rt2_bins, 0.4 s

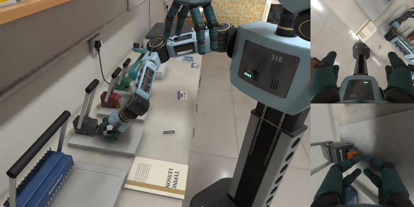R 590 -332 54, 47 -47 -75, -53 52 -67, 4, tips 19 -10 131, 19 10 131, -19 10 131, -19 -10 131. L 445 -20 513, 0 0 -100, 0 -100 0, 112, tips 19 66 131, 19 -66 131, -19 -66 131, -19 66 131. Camera 804 395 690, -45 -70 -56, -84 54 0

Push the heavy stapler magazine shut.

0 133 123 129 128 128 128 244 128 128 128 128 128 128 128 128 128 128 128 128 128 128 128 128 128 128 0 128 128 128 128 128 128 128 128 128 128 128 128
